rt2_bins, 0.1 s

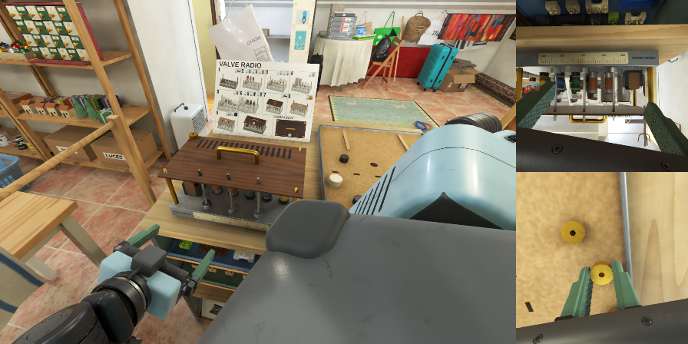R 33 -635 895, 0 0 -100, -49 87 0, 25. L 411 -170 954, 33 -83 -45, 94 26 20, 110. Base. Head -55 40. Camera 162 -70 1321, 44 -63 -64, -82 -57 0

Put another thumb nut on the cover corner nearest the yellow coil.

0 129 129 138 128 128 128 213 128 128 128 128 128 128 0 128 128 128 128 128
